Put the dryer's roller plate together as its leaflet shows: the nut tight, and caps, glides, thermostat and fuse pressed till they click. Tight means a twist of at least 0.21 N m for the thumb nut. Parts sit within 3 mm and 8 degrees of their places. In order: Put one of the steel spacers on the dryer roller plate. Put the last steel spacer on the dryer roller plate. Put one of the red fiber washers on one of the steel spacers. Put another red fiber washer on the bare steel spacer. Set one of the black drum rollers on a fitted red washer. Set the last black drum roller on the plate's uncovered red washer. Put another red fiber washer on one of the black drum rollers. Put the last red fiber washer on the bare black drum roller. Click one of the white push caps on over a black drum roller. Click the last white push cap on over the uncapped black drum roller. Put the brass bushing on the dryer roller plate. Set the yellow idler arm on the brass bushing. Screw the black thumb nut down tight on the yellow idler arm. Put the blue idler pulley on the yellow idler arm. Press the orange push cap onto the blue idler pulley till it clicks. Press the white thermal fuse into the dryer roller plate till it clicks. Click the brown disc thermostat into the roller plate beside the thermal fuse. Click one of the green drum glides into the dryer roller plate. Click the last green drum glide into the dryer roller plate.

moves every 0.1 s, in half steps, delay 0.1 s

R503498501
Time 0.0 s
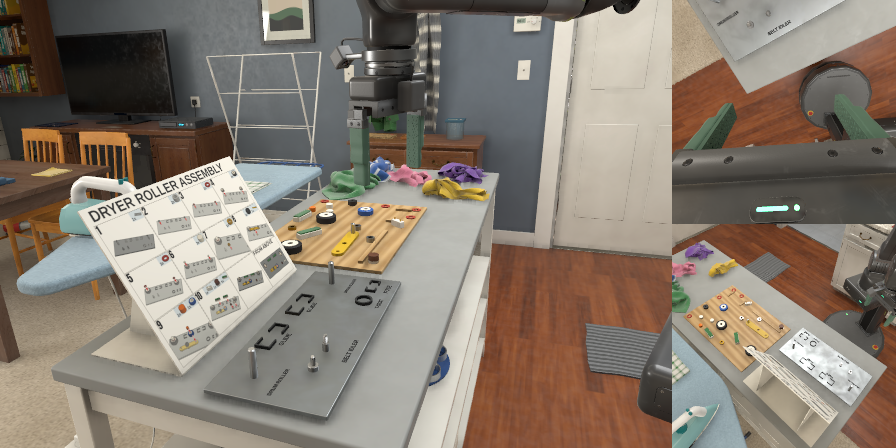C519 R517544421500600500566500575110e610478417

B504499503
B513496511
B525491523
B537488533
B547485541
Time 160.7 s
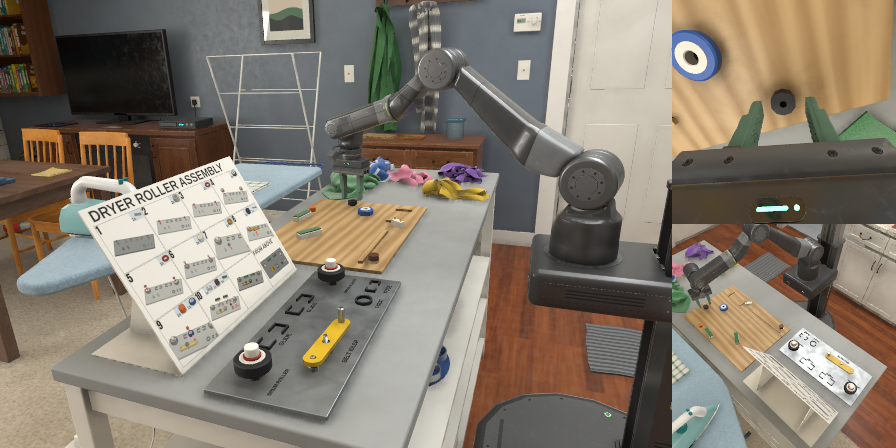C519 R510616638500600500418500557046e567516577

R502516498
R502508498
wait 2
R502498498500500500460
R502498498500500500460
R500498498500500500460
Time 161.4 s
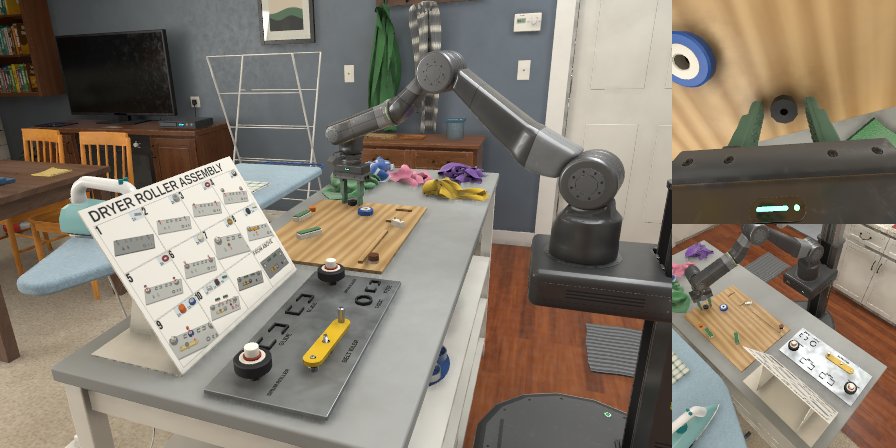C519 R510620638500600500418500557046e566518578

hold
R502498500502500500466
hold
R502498498500500500500
hold
hold
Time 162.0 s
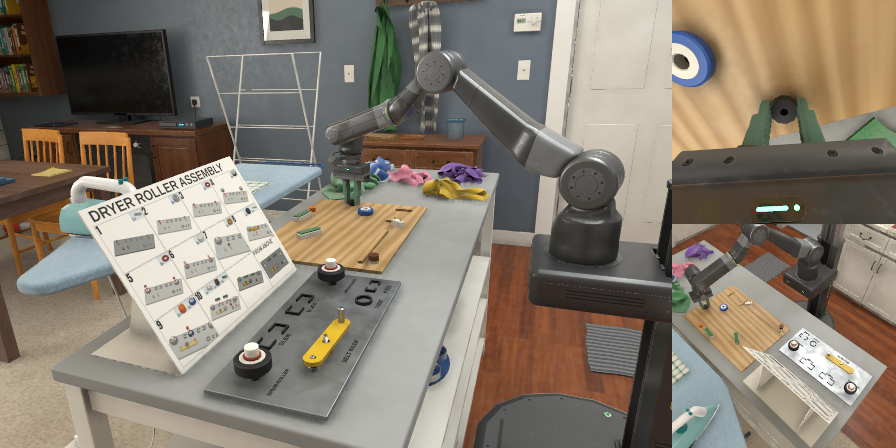C519 R510620638500600500418500557027e566518578

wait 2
R502468498
R501436494
R500412476
R496408452500498500500
R492434414500490500500
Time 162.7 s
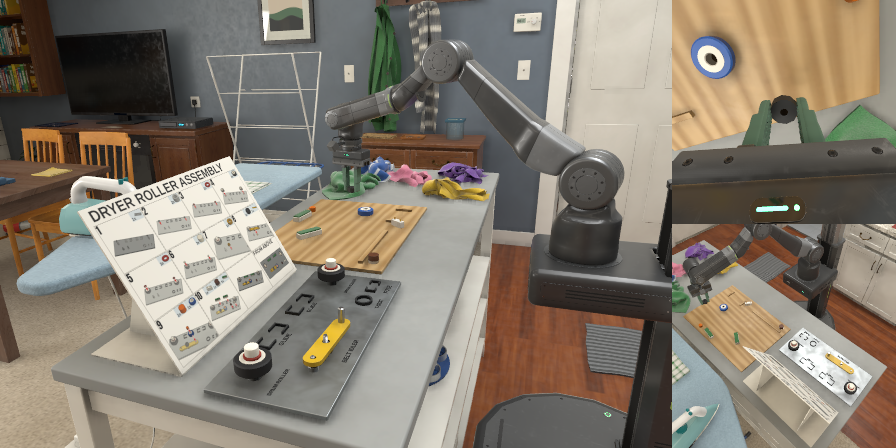C519 R510605635499600500418499557027e569512575

R491470382500482500500
R492490370500482500500
R492496370500484500500
R492500370498484500500
R490500368498484500500
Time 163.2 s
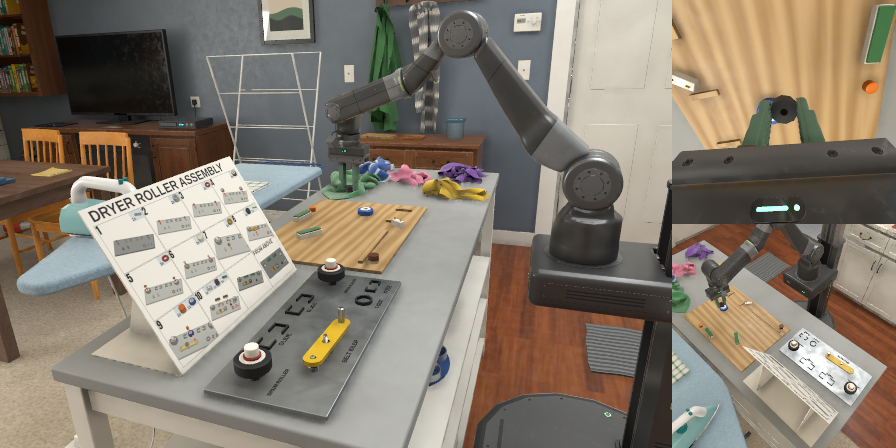C519 R507599602499600501410499544027e573497556

R490500366500484500500
R490500366500484500500
R490498368498484500500
R490498370498484498500
R490498370500484500500
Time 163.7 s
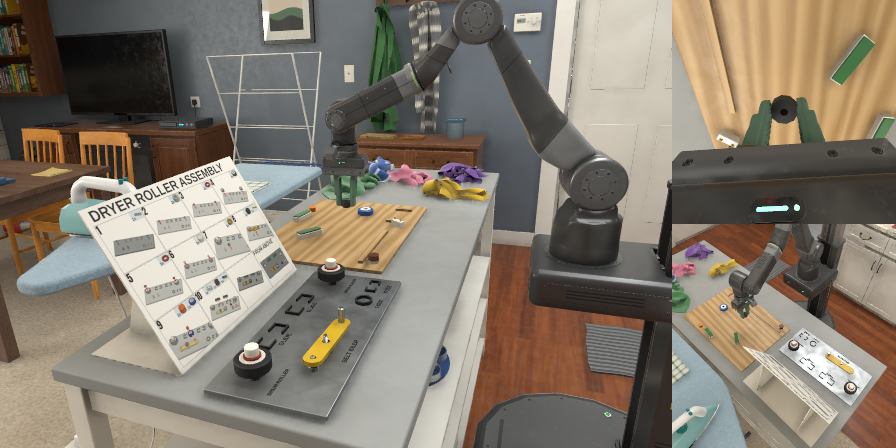C519 R504599566500600500404500530027e576490538

R490498370500484500500
R490498372498484500500
R488500373498484500500
R490500372498484500500
R492498372498484500500
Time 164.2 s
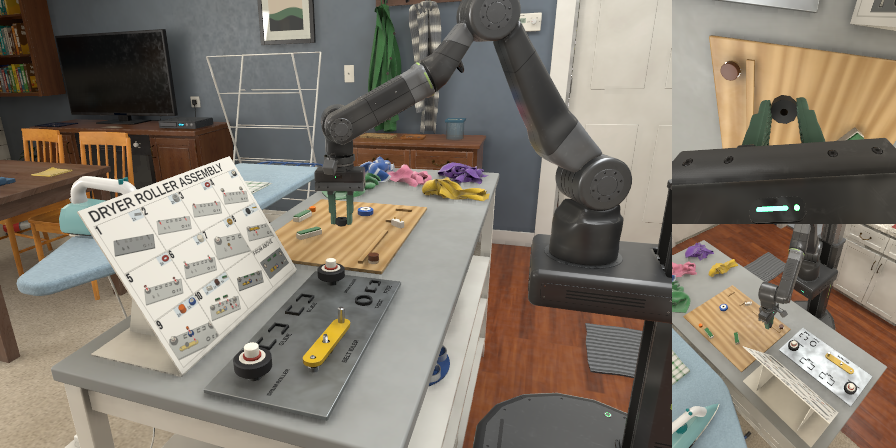C519 R500600530500600500401500514027e576489521

R492496372498484500500
R492498372500484500500
R492498372500484500500
R492498372498484500500
R490498372498484500500
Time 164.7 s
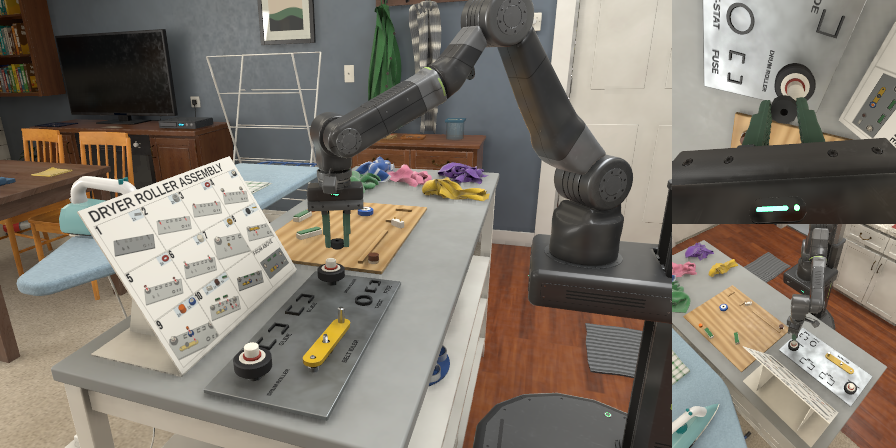C519 R497599494500600501400500499027e576492504

R490500372498484500500
R490498370498484502500
R492496372498484502500
R490496372500484500500
R488500375500484500500
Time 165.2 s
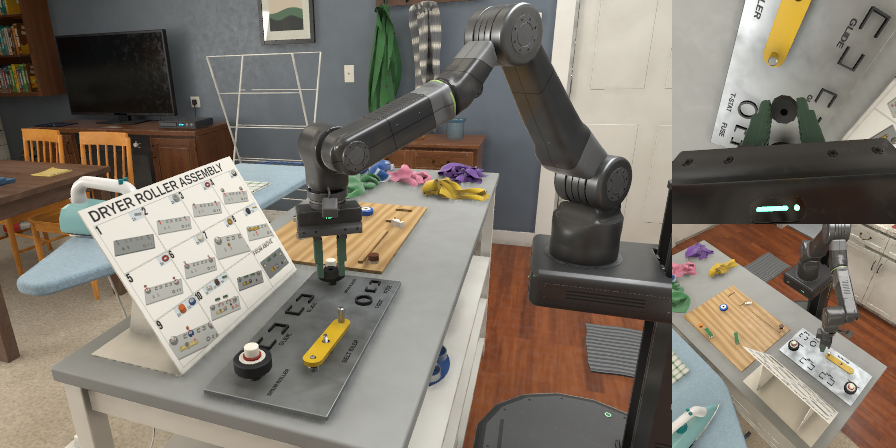C519 R494599458500600500401500483027e574500487

R490516386498486500500
R494532408498488500500
R497546444
R500548478
R500530498
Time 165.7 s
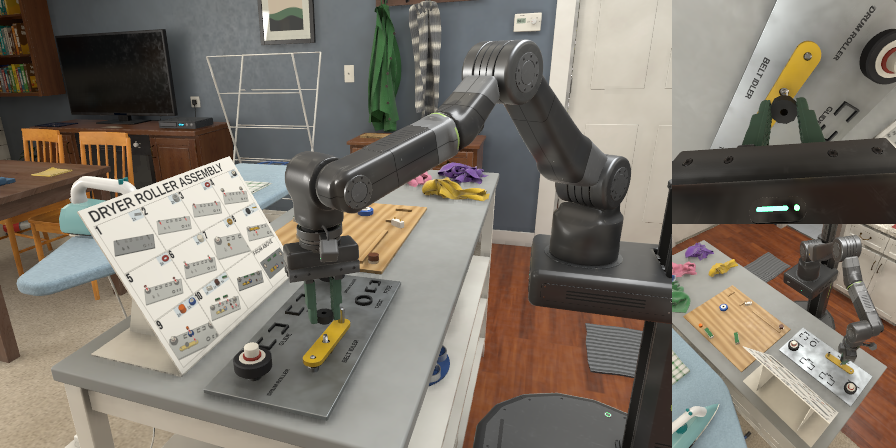C519 R492607433500600500404500474027e570514472

hold
hold
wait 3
R504496504
hold
R502498504
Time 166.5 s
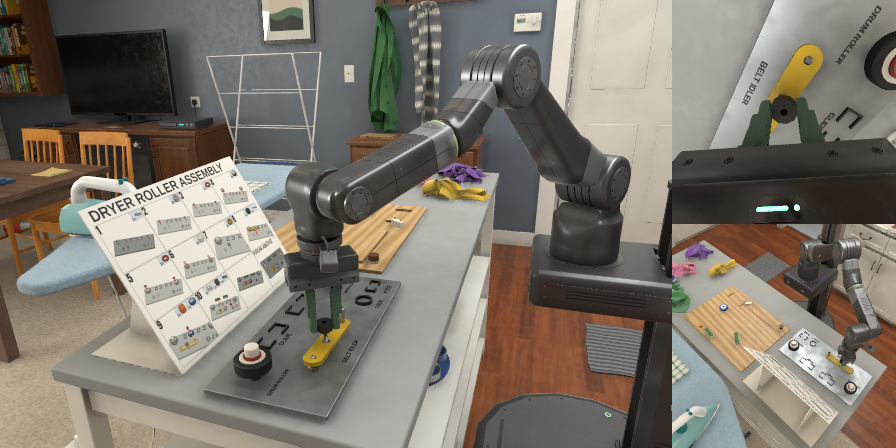C519 R492610433500600500403500474027e569515471

hold
hold
hold
R502502500
R502506498
R502508498
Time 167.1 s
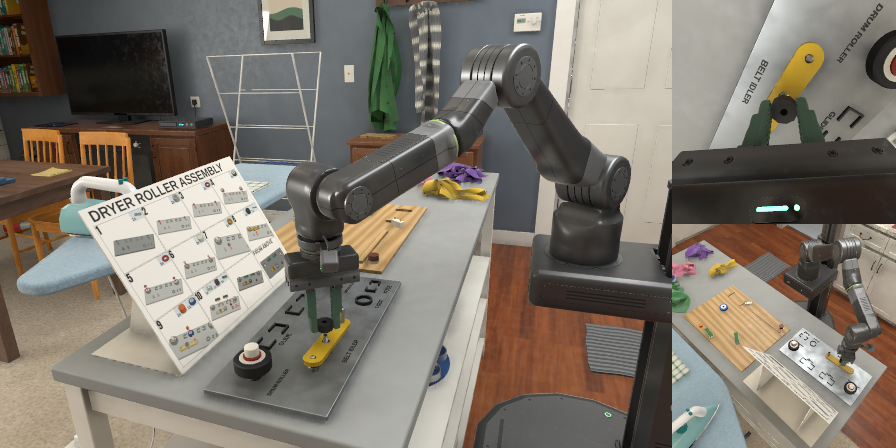C519 R492610434500600500403500474027e569516471

R502508500
R504508502
R504506502
R502506500
R502506500
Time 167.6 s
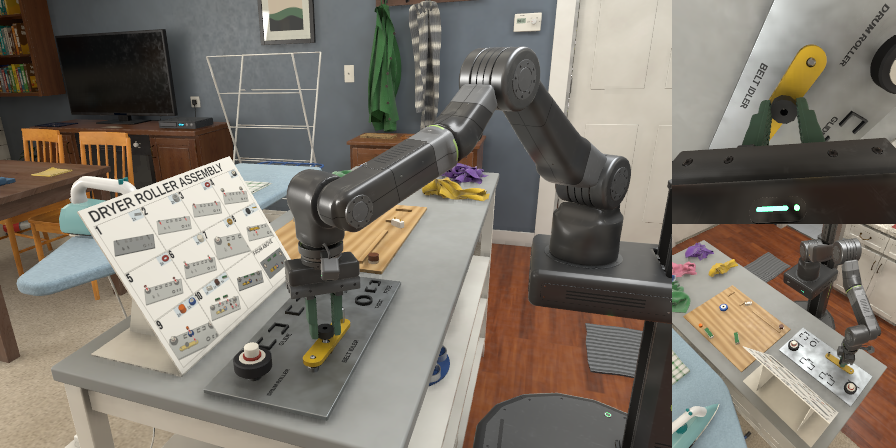C519 R492613433500600500403500474027e568517470

R502504502
hold
hold
hold
R502500500500544500500
R502500500500588500500
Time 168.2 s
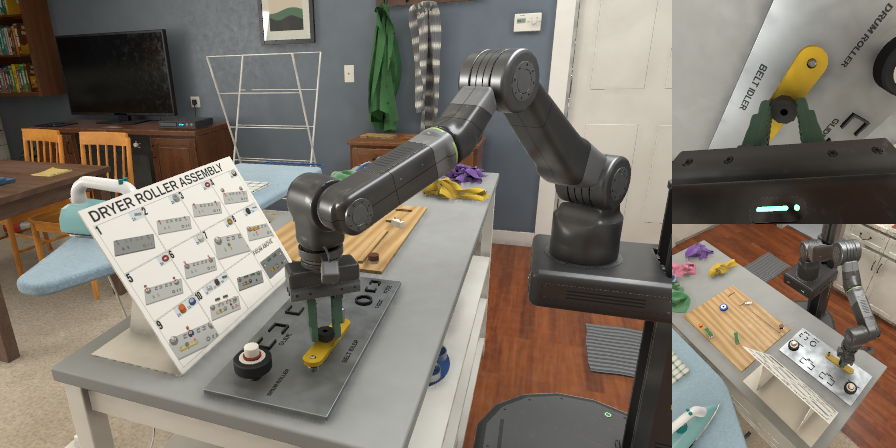C519 R492614433500600500402500478027e568517470

R502500502500604502500
R502500502500606502500
R502500502500606500500
R502500502500606500500
R502500502500606500500
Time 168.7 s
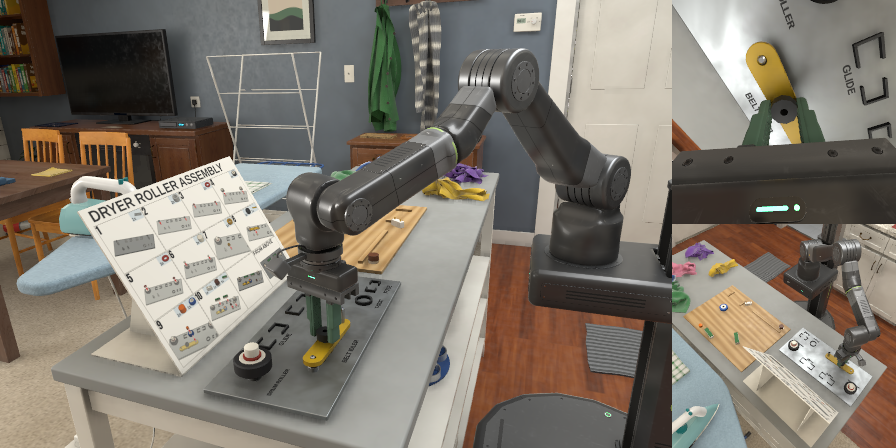C519 R492614433500600500429500570027e568517470

R502500502500606500500
R502500502500606500500
R502500502500604500500
R502500502500604500500
R504500502500606500500
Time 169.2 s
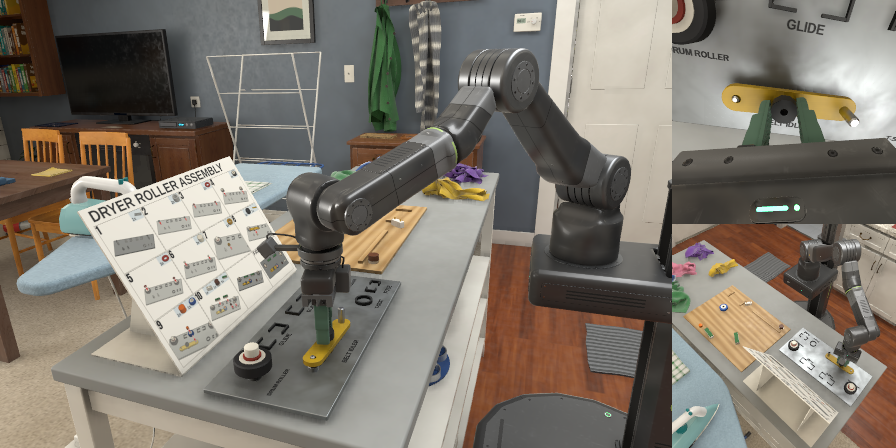C519 R492614433500600500521500598027e568517470

R504500502500606500500
R504500500500606500500
R504500500500606500500
R504500500500606500500
R504500502500606500500
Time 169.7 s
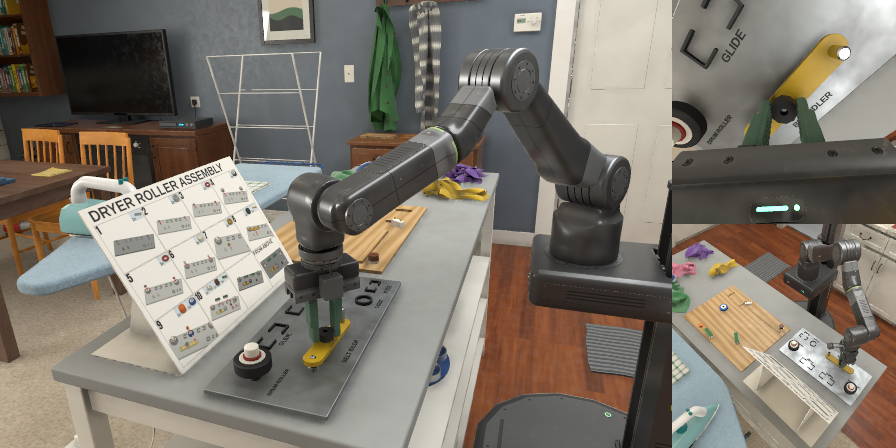C519 R492614433500600500594500534027e568517470

R502500502500606500500
R502500500500606500500
R502500500500598500515
R502500500500560500512
R502500500500520500500
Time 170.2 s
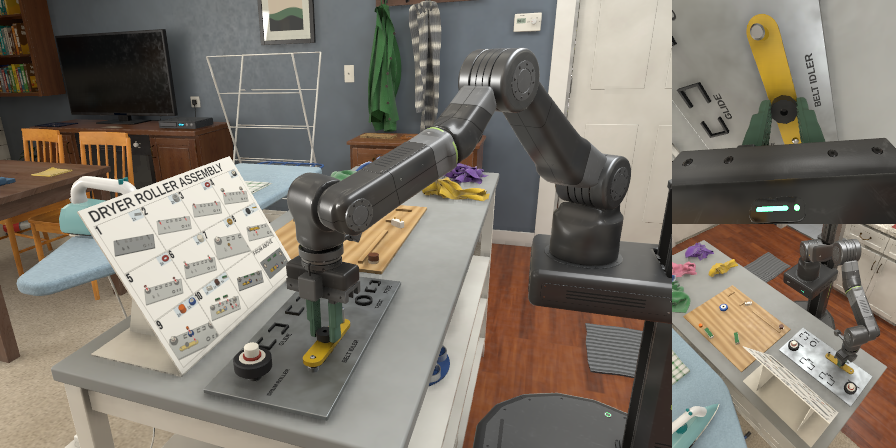C519 R492614434500600500582500443027e568517470

hold
hold
hold
R502496502500492502500
R502498502500456500500
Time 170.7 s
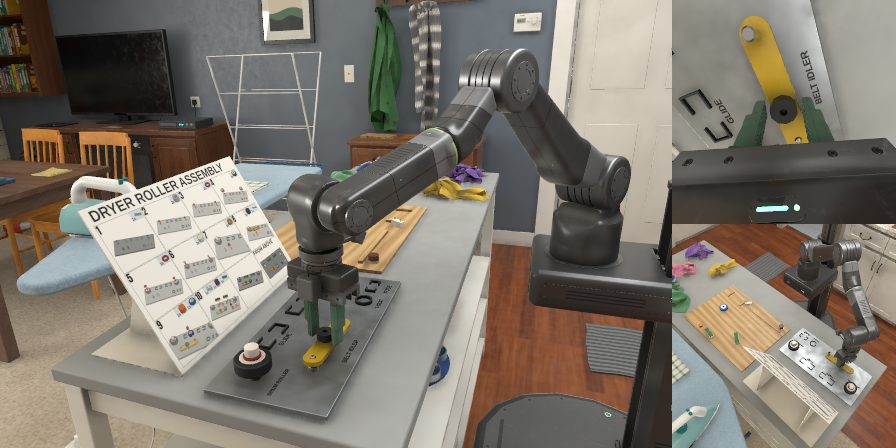C519 R492615433500600500581500441039e568517470

R502498502500416500500
R502498502500398500500
R502498502500394500500
R502498500500394500500
R502498500500396500500
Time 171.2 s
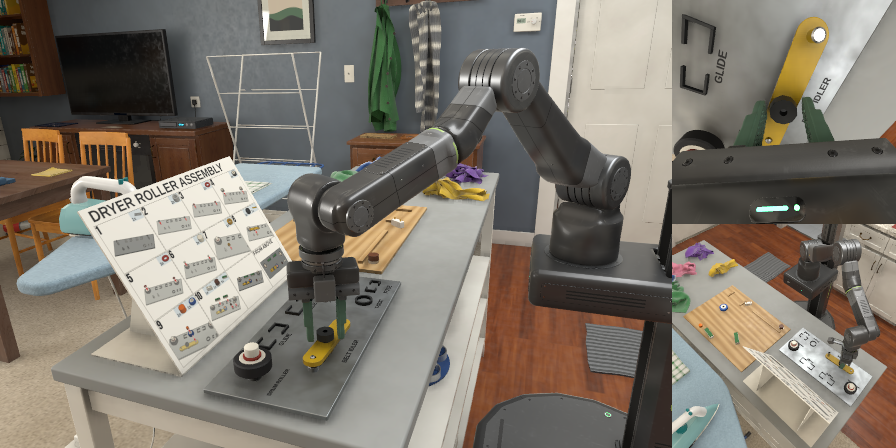C519 R492615433500600501598500520039e568517470

R502498500500396500500
R502498502500394500500
R502498502500394500500
R500498500500394500500
R500498500500396500500
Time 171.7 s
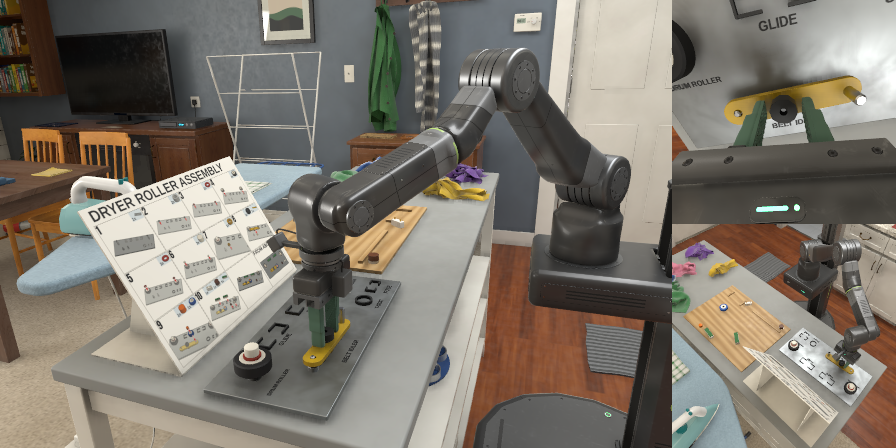C519 R492615433500600500535500594039e568517470

R502498502500396500500
R504498502500394500500
R502496500500394500500
R502496500500396500500
R502498502500396500500
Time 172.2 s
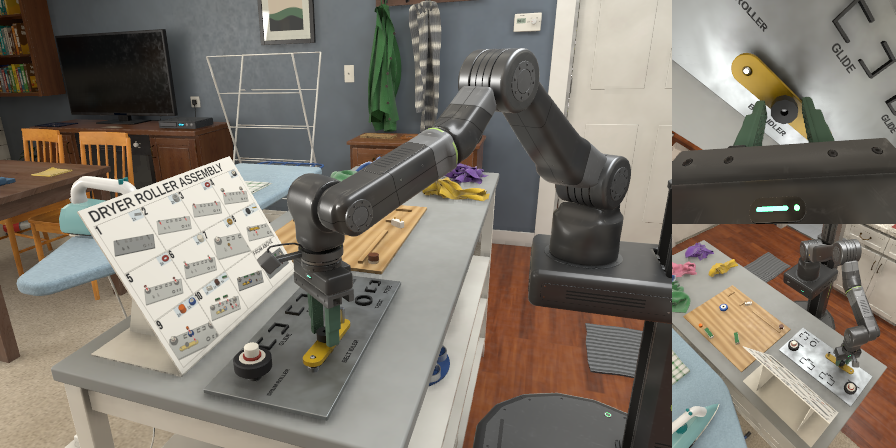C519 R492614433500600500439500579039e568517470

R502498502500394500500
R502498502500394500500
R502500502500394500500
R502498502500396502500
R502498500500396502500
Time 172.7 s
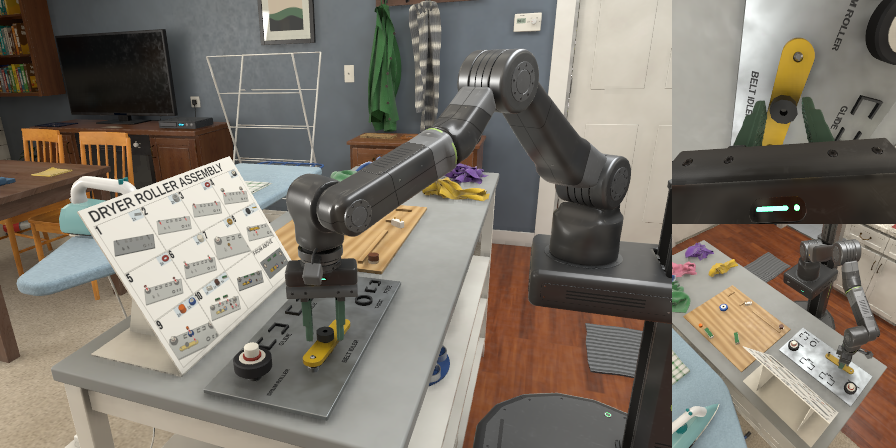C519 R492615434500600500400500491039e568517470

R504496500500394500500
R502498502500394500500
R502498502500396500500
R502498502500396500500
R502498502500394500500
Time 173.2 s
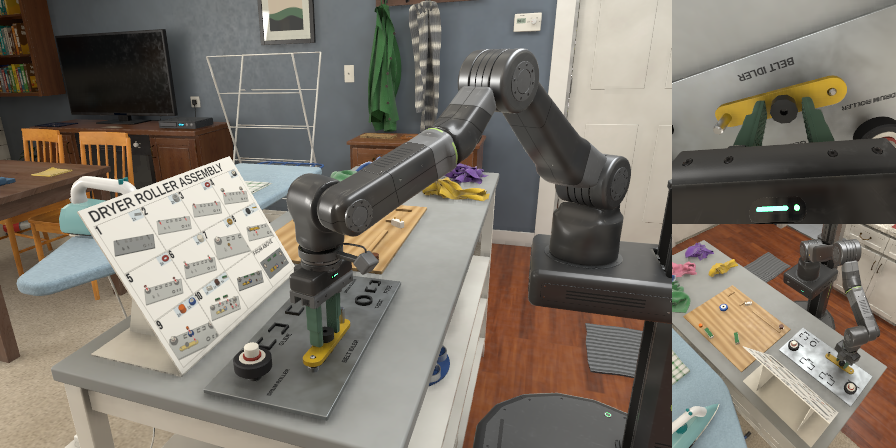C519 R492615434500600500454500411039e568517470

R502498502500394500500
R502498500500402500500
R502498500500440502500
R502498502500480502500
hold
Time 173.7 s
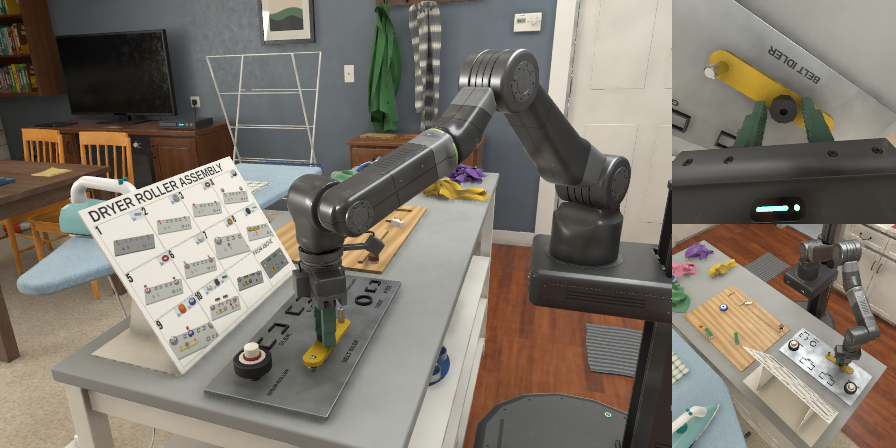C519 R492615433500600500530500405039e568517470

R502498500498500500461
hold
hold
hold
hold
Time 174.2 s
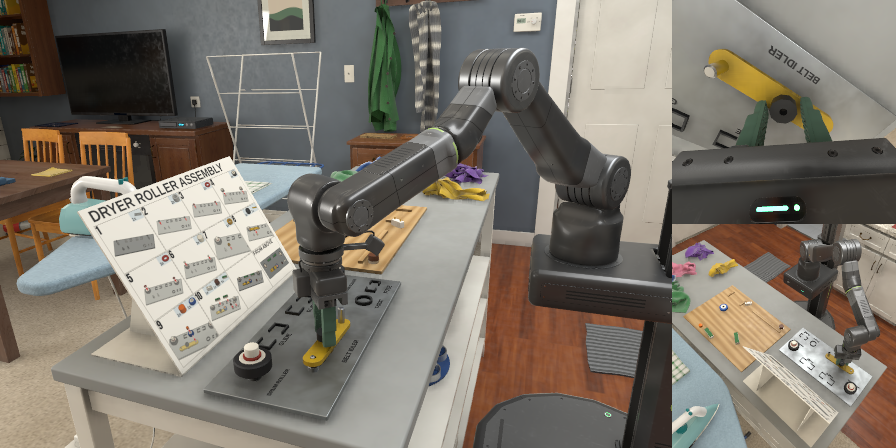C519 R492615433500600500530500405029e568517470

hold
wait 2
R502498502500546500500
R502498502500590500500
R502498502500604500500
R502498500500606500500
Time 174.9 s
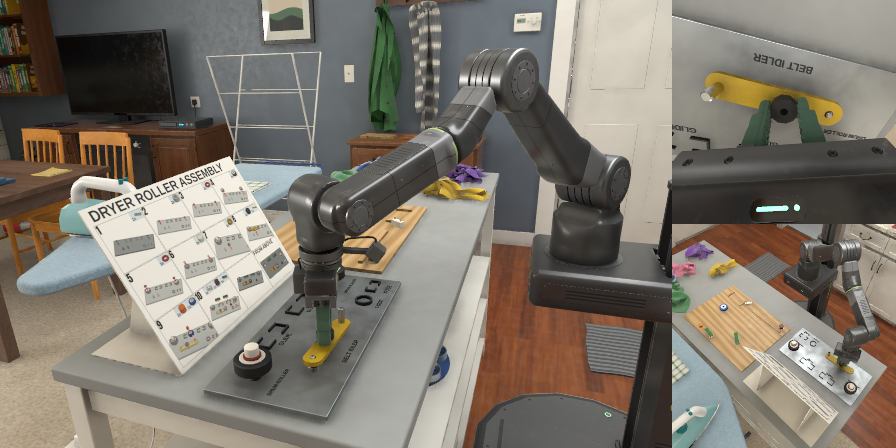C519 R492615434500600500487500401028e568517470

R504498500500606500500
R504498500500604500500
R504498500500604500500
R502498500500606500500
R502498500500606500500
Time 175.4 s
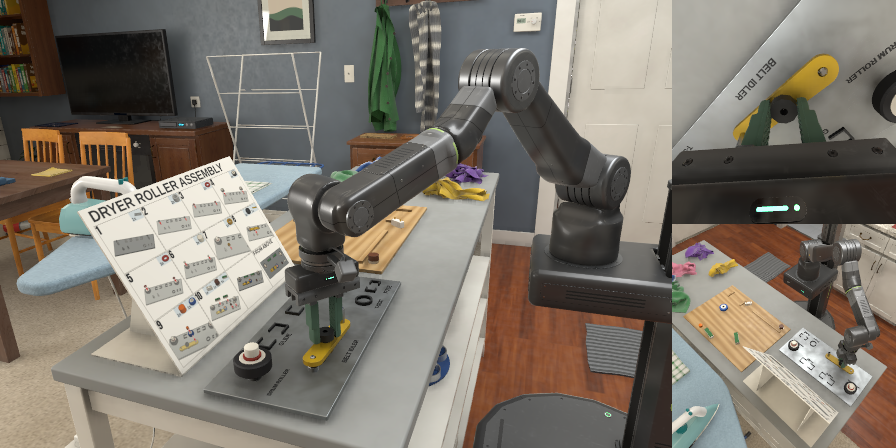C519 R492615434500600500409500458028e568517470

R502498500498606500500
R502498500498606500500
R502498502500606500500
R502498502500606500500
R502498502500604500500
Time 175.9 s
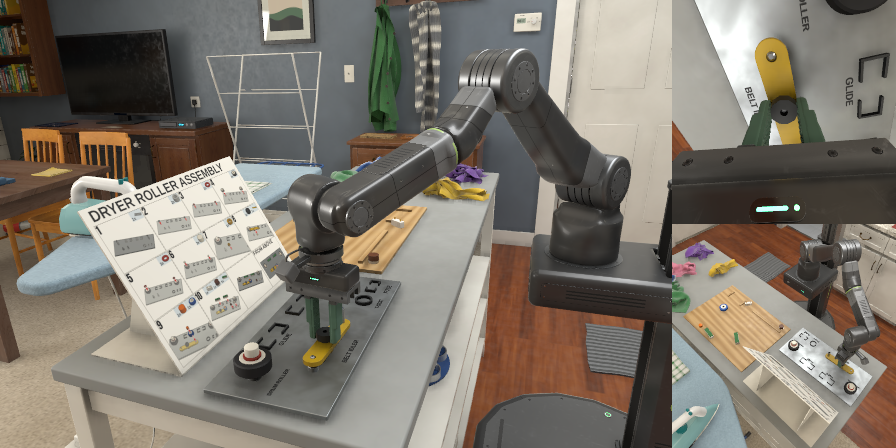C519 R492615434500600500417500555027e568517470

R502498502500604500500
R502498502500606500500
R502498502500606500500
R502498502500606500500
R502498500500606500500
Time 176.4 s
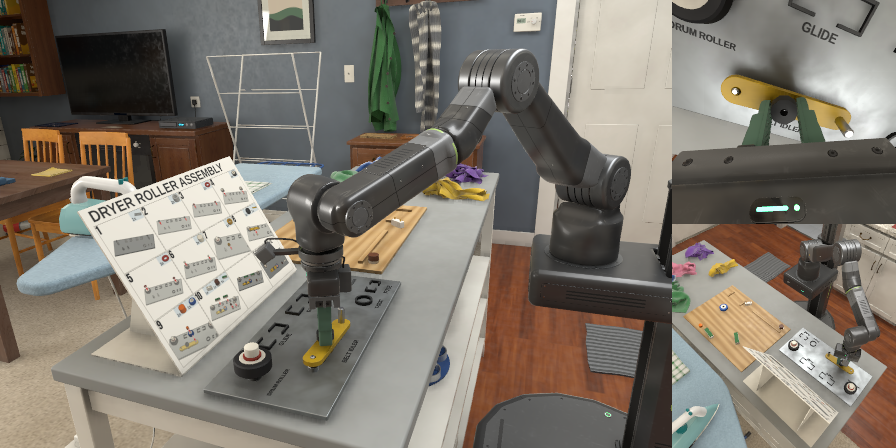C519 R492615433500600500502500600027e568517470

R504498500500606500500
R504498500500606500500
R502498500500604500500
R502498500500604500500
R502498500500606502500
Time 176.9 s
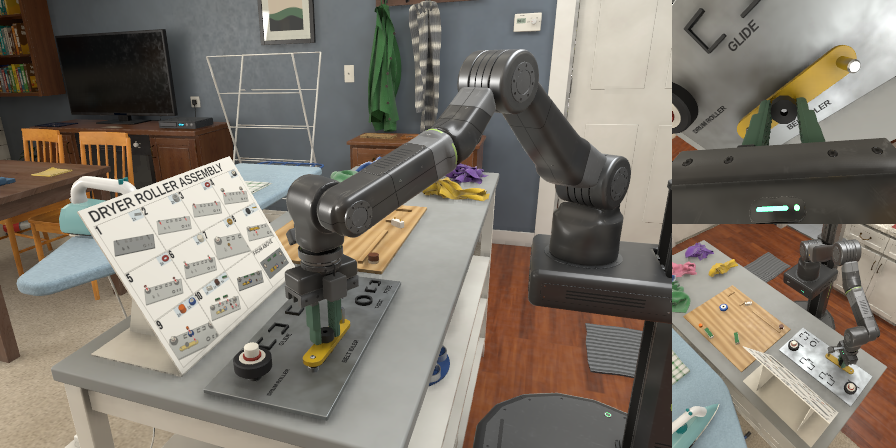C519 R492615433500600501586499551027e568517470

R502498500500606502500
R502498500500606500500
R502498500500606500500
R502498500500598502515
R502498500500560502512
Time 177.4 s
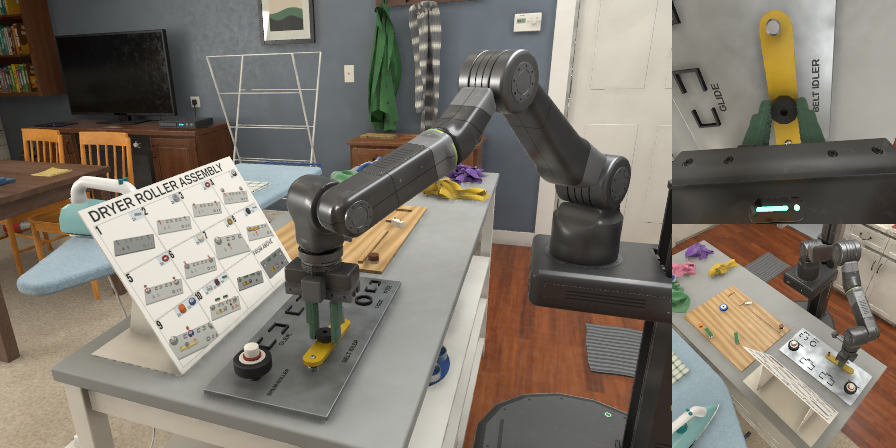C519 R492615433500600500589500455027e568518470

R502498500500520500500
hold
hold
hold
R502496502500492502500
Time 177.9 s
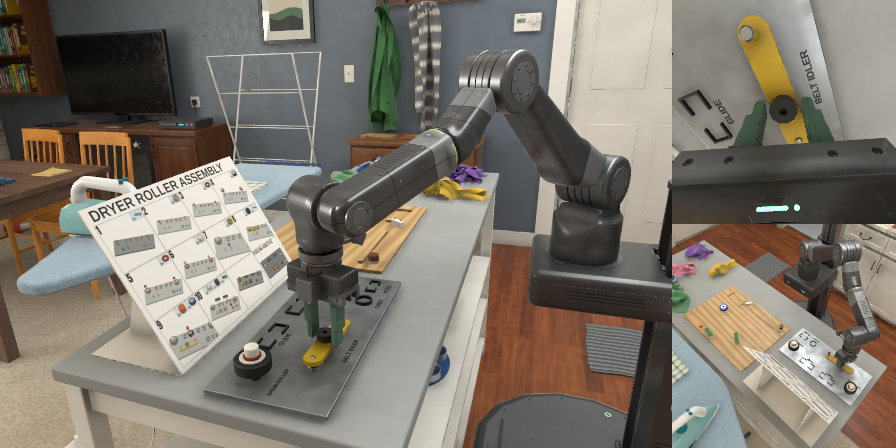C519 R492615433501600500580500440039e568518470

R502496502500456500500
R502498502500416500500
R502500502500398500500
R502498500500394500500
R502498502500394500500
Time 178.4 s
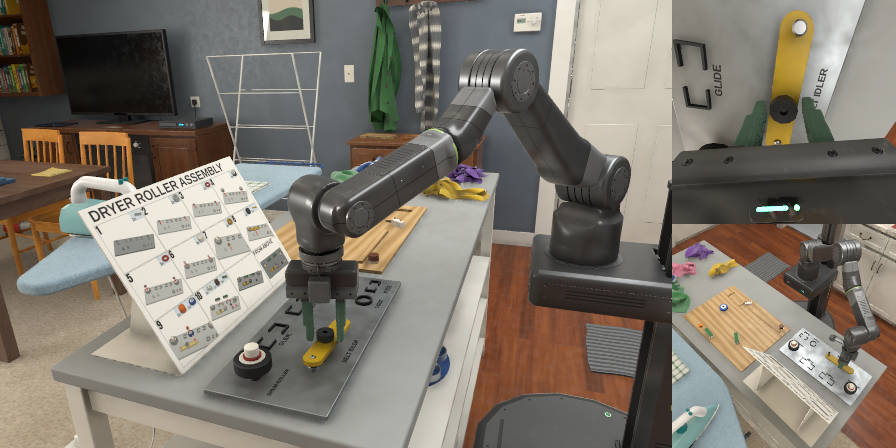C519 R492615433500600501600500499039e568517470

R502498502500396500500
R502498502500396500500
R502498502500394500500
R502496502500394500500
R502496502500396500500
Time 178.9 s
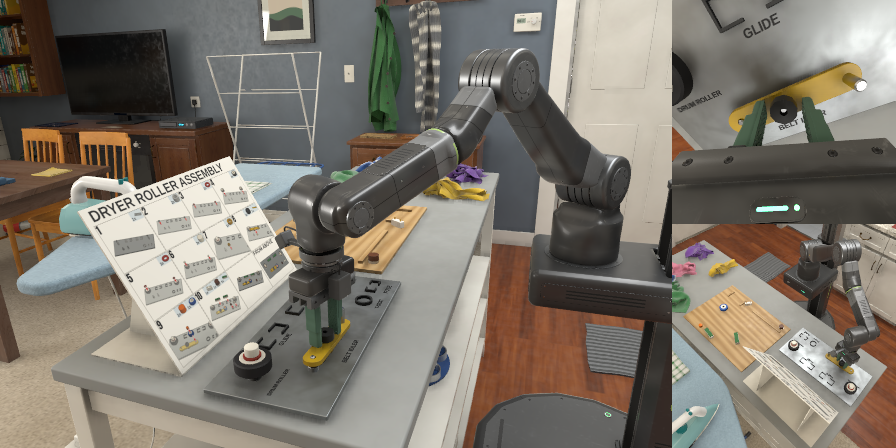C519 R492615433500600500554500584039e568517470

R502498500500396500500
R502498500500394500500
R502498500500394500500
R502498502500396500500
R502498502500396500500
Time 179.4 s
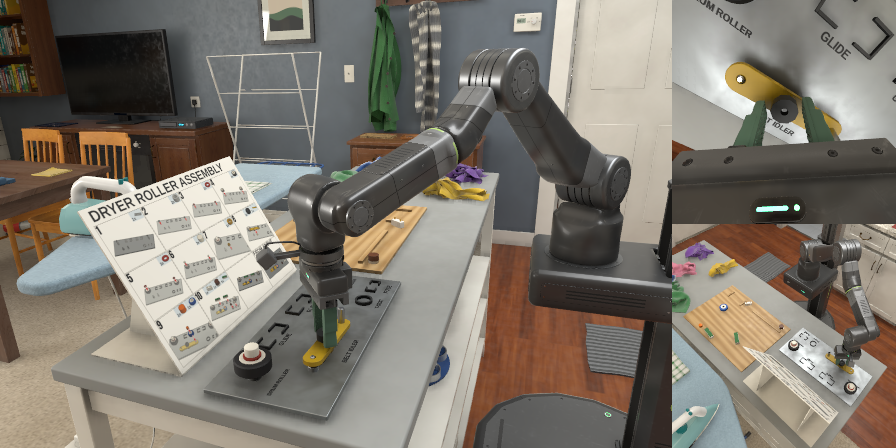C519 R492615433499600500457500590039e568517470

R502498502500394500500
R502498502500394500500
R502498502500394500500
R502498502500394502500
R502498500500396502500
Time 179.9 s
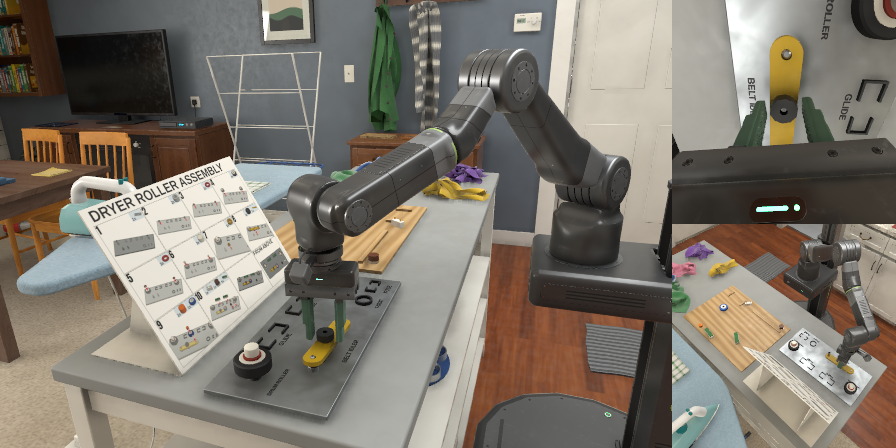C519 R492615434500600499401500512039e568517470

R502498500500396500500
R502498502500394500500
R502498502500394500500
R502498502500396502500
R502498500500396502500
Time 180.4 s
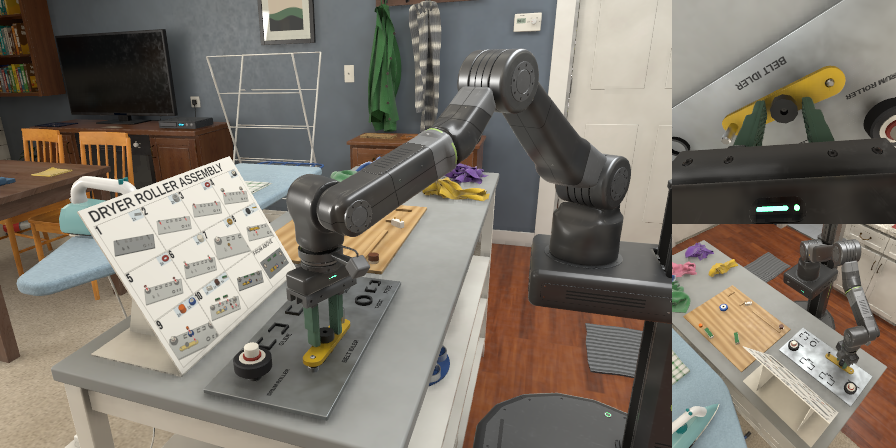C519 R492615434500600500437500422039e568517470

R504498500500394500500
R504498500500394500500
R502498502500402500500
R502496502500440500500
R502498502500480500500
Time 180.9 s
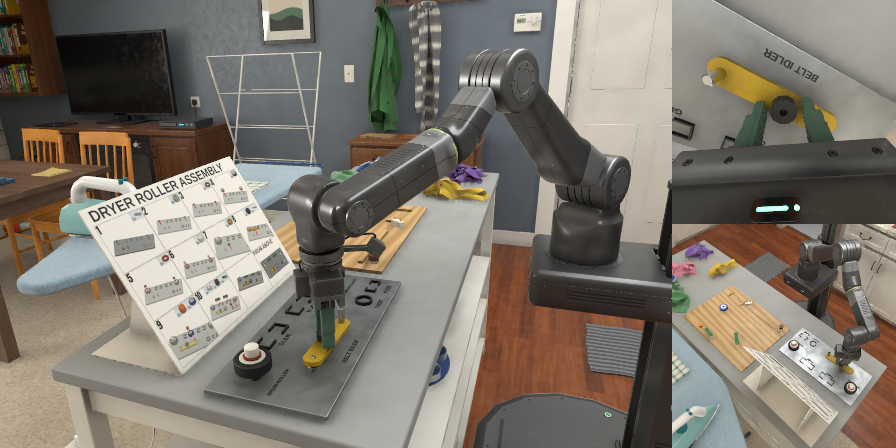C519 R492615433500600500526500403039e568517470

hold
R502498500500500500461
hold
hold
R502498502
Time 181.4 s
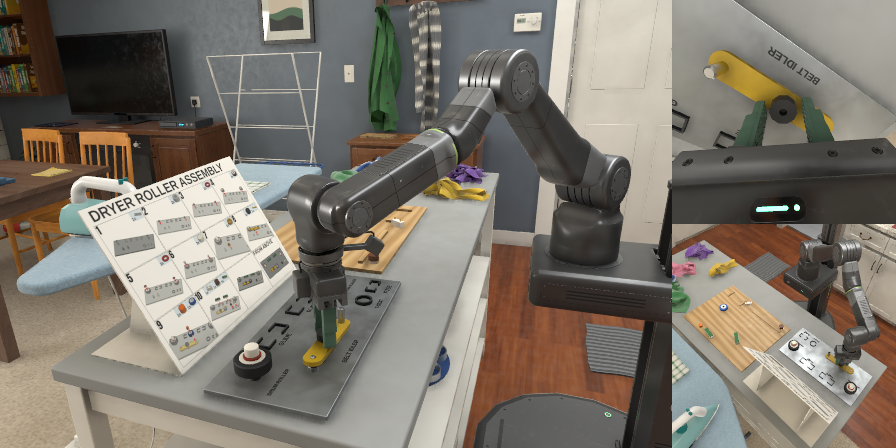C519 R492615433500600500530500404032e568517470

hold
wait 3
R502498500500546502500
R502498500500590502500
R502498500500604500500
R502498500500606500500
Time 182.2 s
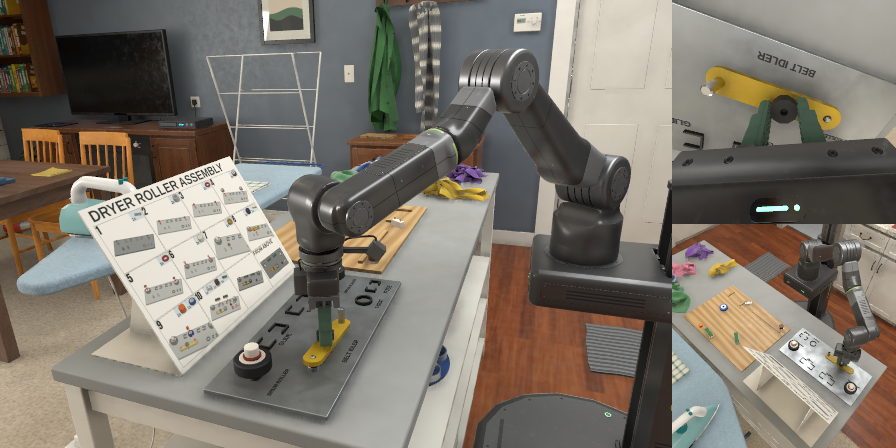C519 R492615433500600500496500400028e568517470

R502498500500606500500
R502498502500604500500
R502498502500604500500
R502498500500606500500
R502498500500606500500
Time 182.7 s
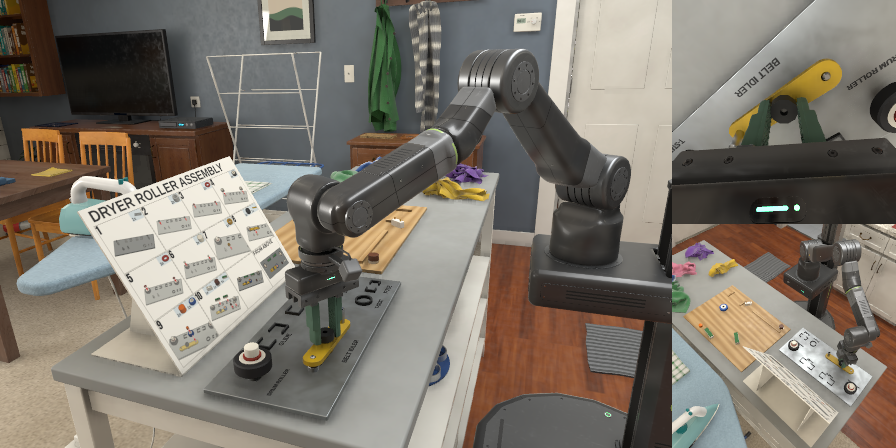C519 R492615434500600500414500450028e568517470

R502498500500606500500
R502498500500606500500
R502498500500606500500
R502498500500604500500
R502498500500604500500
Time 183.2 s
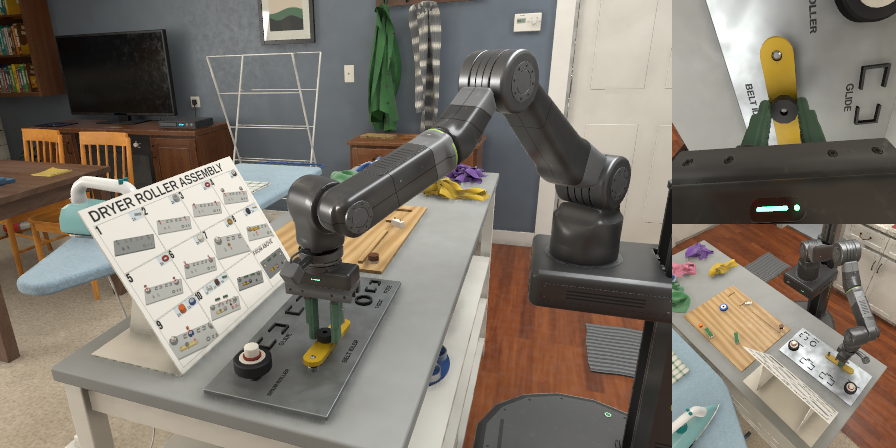C519 R492615434500600500412500547028e568517470

R502498500500606500500
R502498500500606500500
R502498500500606502500
R502498500500606502500
R502498500500604500500
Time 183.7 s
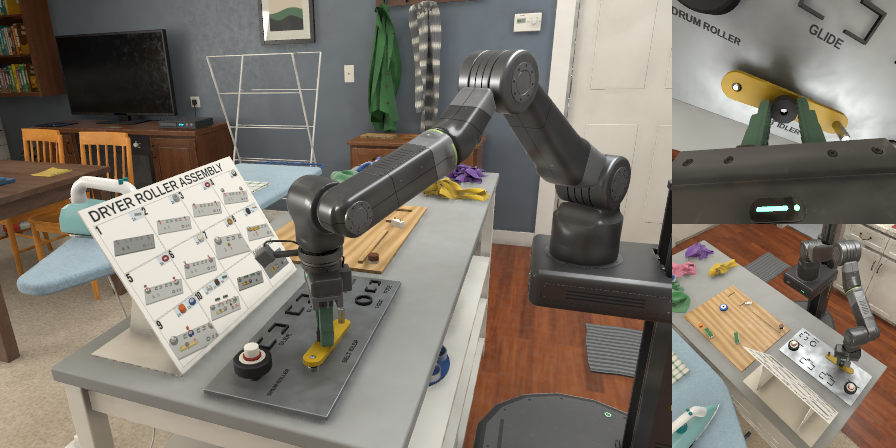C519 R492615433500600501493499600028e568518470

R502498500500604500500
R502498500500606502500
R502498500500606502500
R502498500498606500500
R502498500498606500500
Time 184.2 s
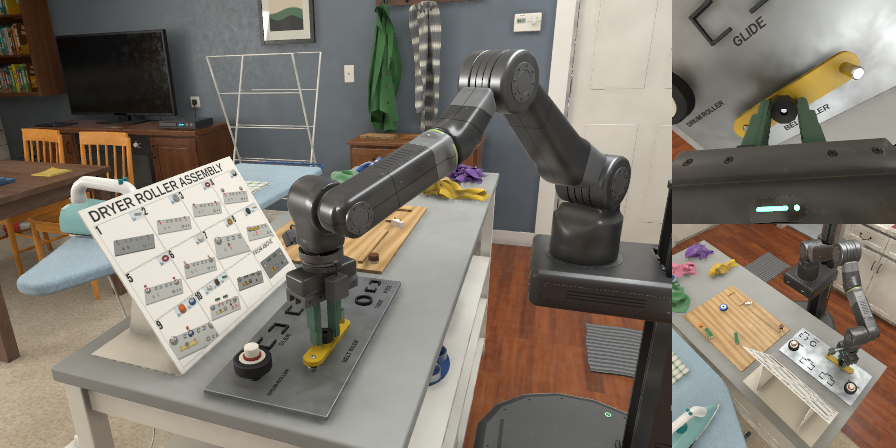C519 R492615433500600501581500559028e568518470

R502498500500604500500
R502498500500604502500
R502498500500606502500
R502498500500598500514
R502498502500560500512
